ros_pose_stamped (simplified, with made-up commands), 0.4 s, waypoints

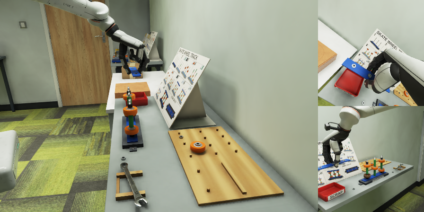R 712 229 977, 3 -3 -100, 96 -29 4, 30, tips 21 39 176, 34 91 178, 9 92 178, -15 61 80, -31 60 72. Base. Camera 313 -785 1192, 43 83 -35, 88 -47 -2
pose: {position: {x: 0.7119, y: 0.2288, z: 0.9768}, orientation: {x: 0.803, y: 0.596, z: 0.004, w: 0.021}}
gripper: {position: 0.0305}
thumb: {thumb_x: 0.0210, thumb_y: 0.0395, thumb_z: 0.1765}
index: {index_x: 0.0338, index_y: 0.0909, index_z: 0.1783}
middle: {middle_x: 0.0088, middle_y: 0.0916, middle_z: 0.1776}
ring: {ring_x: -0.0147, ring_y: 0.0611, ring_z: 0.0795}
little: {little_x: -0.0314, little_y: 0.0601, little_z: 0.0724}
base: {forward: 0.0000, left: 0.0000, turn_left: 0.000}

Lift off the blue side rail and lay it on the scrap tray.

pose: {position: {x: 0.7248, y: 0.2558, z: 0.9053}, orientation: {x: 0.800, y: 0.600, z: 0.008, w: 0.022}}
gripper: {position: 0.0159}
thumb: {thumb_x: 0.0225, thumb_y: 0.0598, thumb_z: 0.1713}
index: {index_x: 0.0317, index_y: 0.0798, index_z: 0.1753}
middle: {middle_x: 0.0080, middle_y: 0.0823, middle_z: 0.1749}
ring: {ring_x: -0.0151, ring_y: 0.0616, ring_z: 0.0791}
little: {little_x: -0.0308, little_y: 0.0600, little_z: 0.0724}
base: {forward: -0.0001, left: -0.0001, turn_left: 0.000}
